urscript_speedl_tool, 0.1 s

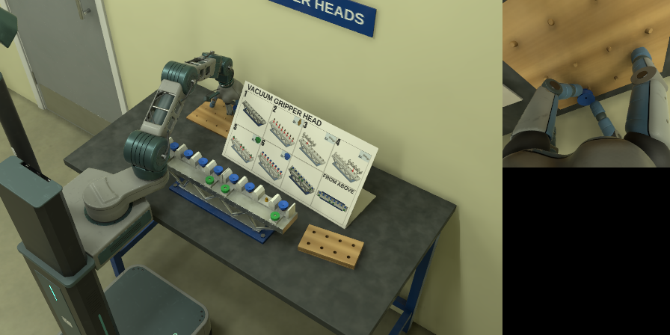R -108 1549 1862, 17 96 22, 26 -26 93, 26, tips 0 -22 157, 104 0 153, 0 23 157, -106 0 152. Base. Camera 1579, -2 71 70, 100 3 0

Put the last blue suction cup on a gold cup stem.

speedl(in_tool([-0.004, -0.001, -0.014, 0.00, 0.00, 0.00]), a=5)
rq_move(237)
set_thumb([0.000, 0.000, 0.000])
set_index([-0.014, 0.000, 0.010])
set_middle([0.000, 0.000, 0.000])
set_ring([0.018, 0.000, 0.011])
set_base([0.000, 0.000, 0.00])
